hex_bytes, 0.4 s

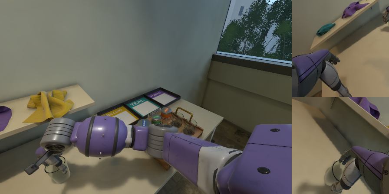R -333 442 262, 0 100 0, -92 0 40, 70, tips 15 4 124, 23 89 126, 6 89 126, -10 40 66. L -534 318 -172, 0 100 0, 66 0 -75, 96, tips 15 12 123, 21 -106 124, 4 -106 125, -13 -107 122. Base. Head -41 29. Camera 1321, 0 49 87, 100 0 0

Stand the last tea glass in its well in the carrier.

8008008008008008008EC8018638027FB7DF8017FF7D97F58017FF7EC800800800800800800000800800800800800800800800800800800800800800800800800
